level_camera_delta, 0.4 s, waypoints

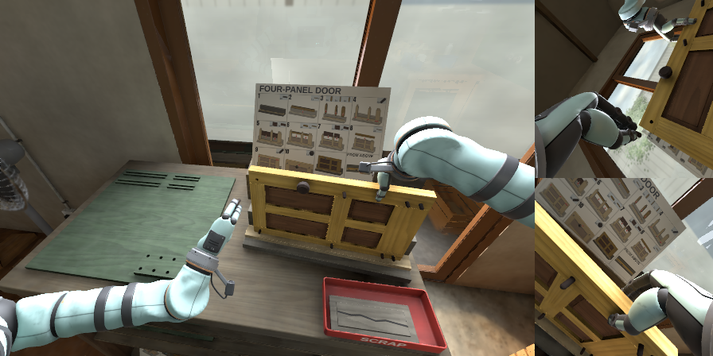R 251 366 402, 0 100 -1, 25 1 97, 16, tips 13 23 104, 20 51 105, 6 52 105. L -79 390 378, 19 13 97, -40 92 -4, 0, tips 13 -32 104, 21 -41 105, 5 -46 105. Base. Head 14 36. Camera 1461, -1 62 78, 100 1 0

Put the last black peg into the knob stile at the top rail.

R500501500500500500485t503523492i498490496m499490496 L537485536522511501500t500497499i500501500m500502499 B500500500
